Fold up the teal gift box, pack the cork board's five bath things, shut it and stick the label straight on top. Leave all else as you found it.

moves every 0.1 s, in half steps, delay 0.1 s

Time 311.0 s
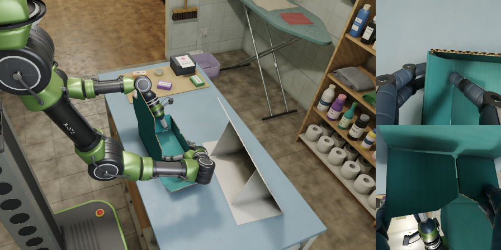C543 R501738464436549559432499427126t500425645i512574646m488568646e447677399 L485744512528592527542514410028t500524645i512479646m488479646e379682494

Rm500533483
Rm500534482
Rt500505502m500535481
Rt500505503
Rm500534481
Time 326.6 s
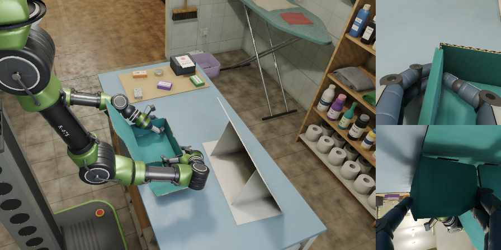C543 R498739461439548563429501430081t500452649i512552650m488547650e442679397 L482748510566565536546502411007t500512640i512488646m488487646e358681490

Rt500495498i500502498 Lt500507503i500504499m500505499
Rt500485498i500513498m500513498 Lt500509504i500503500m500504499
R499498503t500483498i500518497m500515498 Lt500509504i500502500m500503499
Ri500514499 Lt500509503i500501499m500503499
R499500503i500510498 Li500501500m500502500
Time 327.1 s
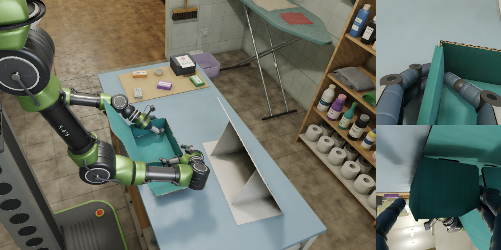C543 R498739461439548562430502429107t500437646i512561647m488562647e442679397 L482749509566566536546502411012t500515642i512487647m488486647e357681490

Rt500498500i500505499 Lt500509503
Ri500501500m500501500 Li500501500
Ri500498500 Lm500501500
Ri500497501
R505492496
R516476487 Lt500508503
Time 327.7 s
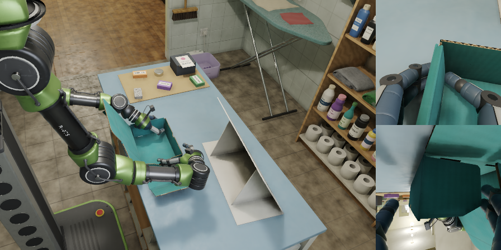C543 R498739461439548562430502429121t500430646i512569646m488568646e442679397 L481749509567566535546502411014t500517642i512486647m488485647e357681490

R528460474
R539454461
R532460449497506499500t500498500i500502500m500502500
R504478438492520497500 Li500501500
R473496431487534494500t500497500i500503500m500503500
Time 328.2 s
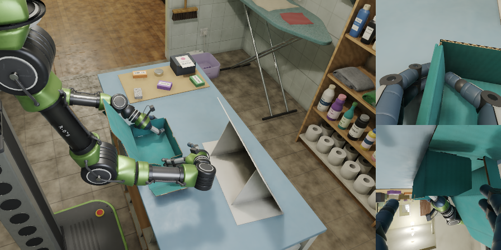C543 R503732455439549563429502430122t500430646i512569647m488569646e444678396 L481749509567566535546502411014t500517643i512486647m488485647e357681490

R453508428486542492500t500498500 Lt500509503
R446510429484546491500t500497500i500503500m500503500
R446512429484548491500
R453510439486542492500t500498500
R469506460491528495500 Li500501499
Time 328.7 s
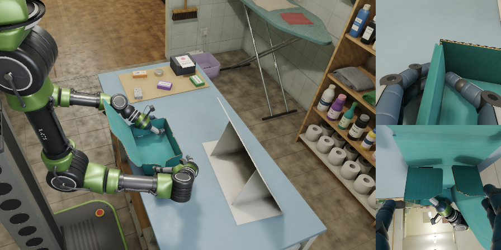C543 R495733439464559572410500456126t500425645i512574646m488574646e413682392 L481749509567565535545502411015t500518643i512486647m488485647e357681490

R485502482
hold
Lt500507502
Lt500506502i500502500
Lt500505501i500502499m500502499
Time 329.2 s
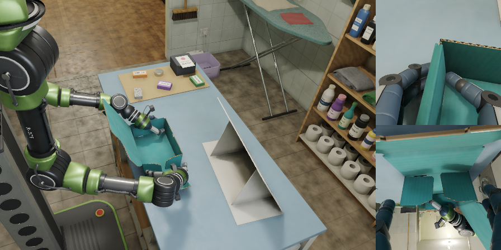C543 R492734436472561574407501464126t500425645i512574647m488574646e408682393 L481749509567565535545502411016t500518643i512486647m488485647e357681490

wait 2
R501502502 Lt500502501i500503499m500503499
Lt500498500i500505499m500505499
Lt500494498i500508497m500508497
Lm500509497
R500500500 Lt500495499m500509498
Lt500498500i500507498m500508498
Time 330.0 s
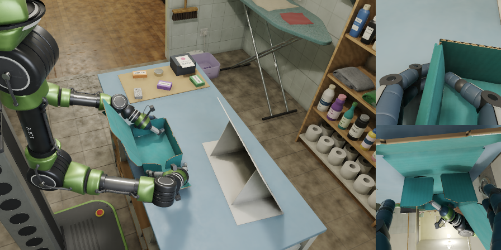C543 R492734436471561574407501463126t500425645i512574647m488574646e408682393 L481749509567565536545502411013t500516642i512487646m488486646e357681490

Lt500500501i500505499m500506499
Rt500498499i500503499m500503499
Rt500489494i500511495m500511495
Rt500480487i500521488m500521488 Li500506498
Rt500476483i500524484m500525484
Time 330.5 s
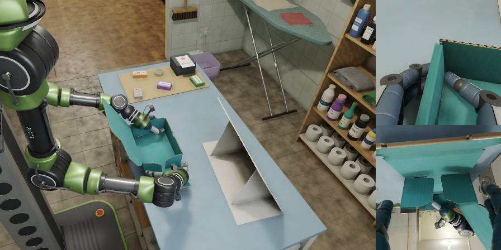C543 R492734436471561574407501463126t500419643i512579644m488579644e408682393 L481749509567565536546502411012t500516643i512487647m488486647e357681490

Rt500481486i500519486m500520486
Rm500511491
hold
hold
R494516522498500501500
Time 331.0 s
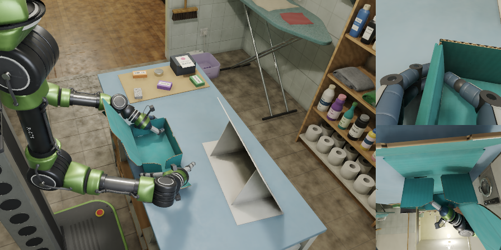C543 R492734436471562574407501463126t500397627i512601630m488601630e408682393 L481749509567565536546502411012t500516643i512487647m488486647e357681490

R488532546 Lt500502501i500504499m500504500
R478546569 Lt500504501i500503499m500503500
R471548580 Lt500505502i500502500m500502500
R470542576 Lt500506502
R474534566 Lt500506502i500501500
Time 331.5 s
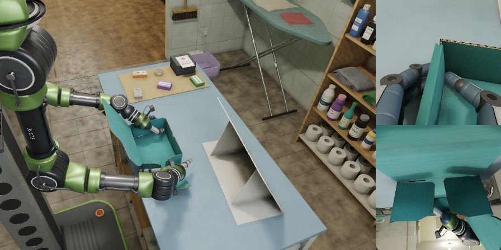C543 R489741447471562573407500463126t500397627i512601630m488600630e407682391 L481749509567565536545502411013t500517643i512487647m488486647e357681490

R482522548
R490514530 Lt500507502
R495506515
Rm500502499
Rm500502499 Lm500502500
